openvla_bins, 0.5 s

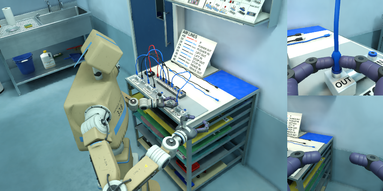R 254 106 1158, 65 -43 63, 76 31 -57, 40, tips 0 -28 130, 0 28 131. L 234 44 1767, 100 -7 0, 4 58 -81, 6, tips 0 13 131, 0 -10 130. Base. Camera 1157, -10 -81 -58

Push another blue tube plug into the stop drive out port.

128 128 128 128 128 128 79 128 128 128 128 128 128 128 128 128 128 128 128 52 128 137 129 128 115 131 128 128 128
